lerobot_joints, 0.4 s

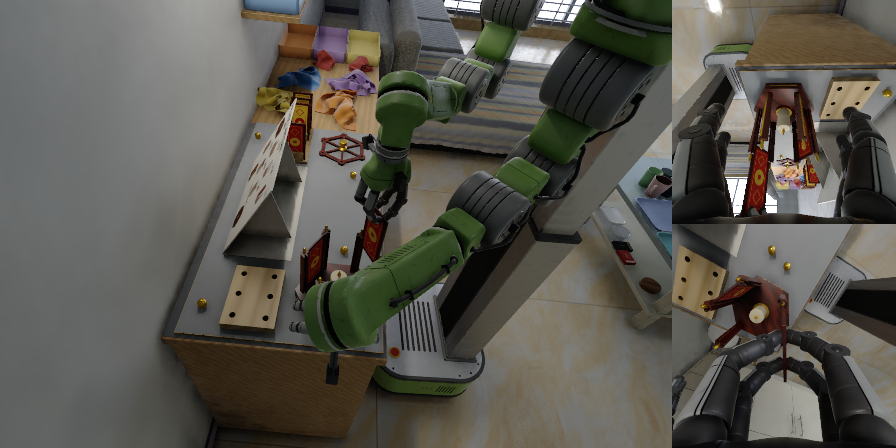R joints -55 8 80 24 120 148 -32, 360 203 1110, -1 -1 -100, -89 -46 1, 0, tips 19 -6 145, 18 7 146, -18 7 145, -18 -6 145. L joints 42 2 76 20 132 156 -108, 435 420 1035, -3 -42 -91, 100 -8 0, 126, tips 18 74 147, 18 -74 147, -18 -74 147, -18 74 147. Torso joints 834. Base. Camera 475 736 1645, -4 -68 -74, -100 -3 8
{"right_j1.pos": -54.9, "right_j2.pos": 7.5, "right_j3.pos": 79.8, "right_j4.pos": 24.5, "right_j5.pos": 120.5, "right_j6.pos": 147.5, "right_j7.pos": -32.4, "right_grip.pos": 0, "right_thumb_x.pos": 18.6, "right_thumb_y.pos": -5.5, "right_thumb_z.pos": 145.2, "right_index_x.pos": 18.4, "right_index_y.pos": 7.2, "right_index_z.pos": 145.8, "right_middle_x.pos": -18.4, "right_middle_y.pos": 7.0, "right_middle_z.pos": 145.2, "right_ring_x.pos": -18.4, "right_ring_y.pos": -5.8, "right_ring_z.pos": 145.2, "left_j1.pos": 42.2, "left_j2.pos": 2.3, "left_j3.pos": 76.1, "left_j4.pos": 20.2, "left_j5.pos": 131.9, "left_j6.pos": 156.1, "left_j7.pos": -108.0, "left_grip.pos": 100, "left_thumb_x.pos": 18.4, "left_thumb_y.pos": 74.1, "left_thumb_z.pos": 146.9, "left_index_x.pos": 18.4, "left_index_y.pos": -74.3, "left_index_z.pos": 146.8, "left_middle_x.pos": -18.4, "left_middle_y.pos": -74.3, "left_middle_z.pos": 146.9, "left_ring_x.pos": -18.4, "left_ring_y.pos": 74.1, "left_ring_z.pos": 146.7, "t1.pos": 834.4, "forward.pos": 0.0, "left.pos": 0.0, "turn_left.pos": 0.0}

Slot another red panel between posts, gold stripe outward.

{"right_j1.pos": -54.9, "right_j2.pos": 6.9, "right_j3.pos": 78.1, "right_j4.pos": 26.3, "right_j5.pos": 121.7, "right_j6.pos": 146.1, "right_j7.pos": -31.2, "right_grip.pos": 0, "right_thumb_x.pos": 18.6, "right_thumb_y.pos": 23.7, "right_thumb_z.pos": 124.9, "right_index_x.pos": 18.4, "right_index_y.pos": -35.3, "right_index_z.pos": 111.4, "right_middle_x.pos": -18.4, "right_middle_y.pos": -34.0, "right_middle_z.pos": 113.2, "right_ring_x.pos": -18.4, "right_ring_y.pos": 35.2, "right_ring_z.pos": 112.3, "left_j1.pos": 42.2, "left_j2.pos": 2.3, "left_j3.pos": 76.1, "left_j4.pos": 20.2, "left_j5.pos": 131.9, "left_j6.pos": 156.1, "left_j7.pos": -108.0, "left_grip.pos": 100, "left_thumb_x.pos": 18.4, "left_thumb_y.pos": 74.0, "left_thumb_z.pos": 146.9, "left_index_x.pos": 18.4, "left_index_y.pos": -74.2, "left_index_z.pos": 146.9, "left_middle_x.pos": -18.4, "left_middle_y.pos": -74.2, "left_middle_z.pos": 147.0, "left_ring_x.pos": -18.4, "left_ring_y.pos": 73.7, "left_ring_z.pos": 146.9, "t1.pos": 834.4, "forward.pos": 0.1, "left.pos": -0.1, "turn_left.pos": 0.0}
